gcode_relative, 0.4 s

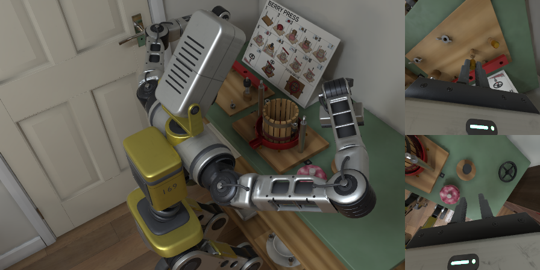R 446 -219 282, 34 0 -94, 67 -70 25, 28. L 484 500 114, 0 0 -100, 72 70 0, 13. Base. Camera -283 -771 1198, 31 62 -72, 85 -52 -9

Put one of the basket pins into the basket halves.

T2 G91 G1 X0.0 Y0.6 Z13.1 A0.0 B0.0 C0.0 S0.0
